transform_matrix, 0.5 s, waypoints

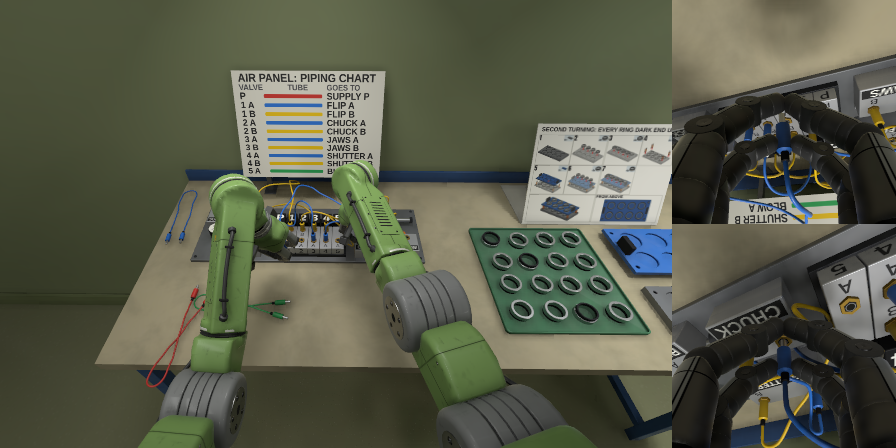R 715 -63 82, 29 -10 -95, 41 91 3, 0, tips 19 -6 146, 18 6 146, -18 12 147, -18 -12 147. L 610 132 147, 37 -13 -92, 34 94 0, 0, tips 18 6 146, 18 -6 146, -18 -12 146, -18 13 146. Base. Head 0 46. Camera 116 1 741, 70 0 -72, 0 -100 0
right matrix: -0.866 0.406 0.290 0.715 0.395 0.913 -0.101 -0.063 -0.306 0.027 -0.952 0.082; gripper: 0.000; thumb: 0.019 -0.006 0.146; index: 0.018 0.006 0.146; middle: -0.018 0.012 0.147; ring: -0.018 -0.012 0.147
left matrix: -0.866 0.342 0.365 0.610 0.315 0.940 -0.134 0.132 -0.389 0.000 -0.921 0.147; gripper: 0.000; thumb: 0.018 0.006 0.146; index: 0.018 -0.006 0.146; middle: -0.018 -0.012 0.146; ring: -0.018 0.013 0.146
base: 0.000 0.000 0.000
head: 0.000 0.798

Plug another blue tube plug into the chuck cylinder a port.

right matrix: -0.866 0.407 0.290 0.715 0.395 0.913 -0.101 -0.063 -0.306 0.027 -0.952 0.075; thumb: 0.019 -0.004 0.145; index: 0.018 0.002 0.143; middle: -0.018 0.004 0.144; ring: -0.018 -0.004 0.144
left matrix: -0.866 0.342 0.365 0.610 0.315 0.940 -0.133 0.132 -0.389 0.000 -0.921 0.147; gripper: 0.001; thumb: 0.018 0.003 0.144; index: 0.018 -0.002 0.144; middle: -0.018 -0.004 0.144; ring: -0.018 0.005 0.144
